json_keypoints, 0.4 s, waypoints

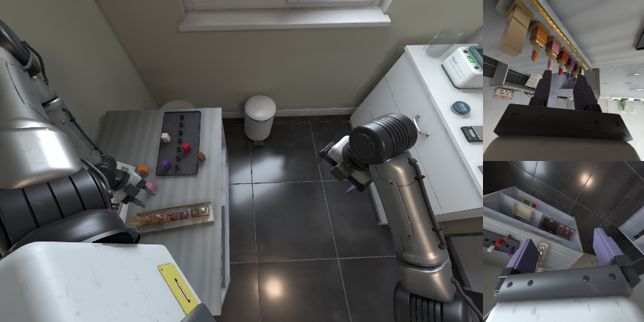R 493 18 382, 0 0 -100, 0 -100 0, 94. L 42 392 144, 15 -53 -84, 97 25 1, 40. Base. Camera 198 45 855, 26 30 -92, 76 -65 0
{"right": {"points": [492.5, 18.4, 501.5, 492.6, 75.4, 381.5, 492.6, -38.6, 381.5]}, "left": {"points": [24.1, 455.4, 244.3, 70.7, 399.7, 144.2, 13.1, 384.7, 143.5]}, "base": [0.0, 0.0, 0.000]}

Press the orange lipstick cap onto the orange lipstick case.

{"right": {"points": [492.5, 18.5, 501.5, 492.6, 75.4, 381.5, 492.6, -38.6, 381.5]}, "left": {"points": [39.9, 508.6, 229.5, 61.8, 460.2, 117.8, 3.3, 471.4, 117.4]}, "base": [0.1, -0.1, 0.000]}
